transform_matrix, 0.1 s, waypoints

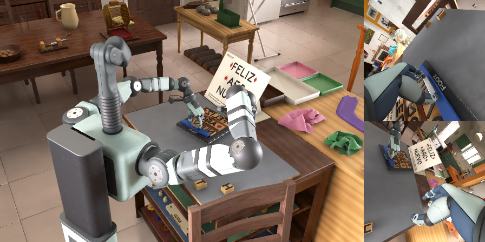R 436 -297 277, 0 0 -100, 97 26 0, 28, tips 12 11 104, 12 68 105, 5 37 63, -8 34 56. L 606 44 60, 0 -1 -100, 14 99 -1, 30, tips 13 -10 104, 13 -67 105, 5 -38 53, -8 -36 46. Base. Camera -661 -837 1108, 66 50 -55, 61 -79 0
right matrix: -0.262 0.965 0.001 0.436 0.965 0.262 0.001 -0.297 0.001 0.002 -1.000 0.277; gripper: 0.028; thumb: 0.012 0.011 0.104; index: 0.012 0.068 0.105; middle: 0.005 0.037 0.063; ring: -0.008 0.034 0.056
left matrix: -0.990 0.140 -0.004 0.606 0.140 0.990 -0.008 0.044 0.003 -0.009 -1.000 0.060; gripper: 0.030; thumb: 0.013 -0.010 0.104; index: 0.013 -0.067 0.105; middle: 0.005 -0.038 0.053; ring: -0.008 -0.036 0.046
base: 0.000 0.000 0.000

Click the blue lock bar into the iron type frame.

right matrix: -0.247 0.969 -0.001 0.437 0.969 0.247 -0.001 -0.297 -0.001 -0.001 -1.000 0.276; gripper: 0.029; middle: 0.005 0.037 0.062; ring: -0.008 0.034 0.055
left matrix: -0.990 0.141 0.009 0.612 0.141 0.989 0.037 0.042 -0.004 0.038 -0.999 0.058; gripper: 0.015; thumb: 0.014 -0.025 0.103; index: 0.014 -0.054 0.103; middle: 0.006 -0.037 0.053; ring: -0.008 -0.035 0.047
base: 0.000 0.000 0.001
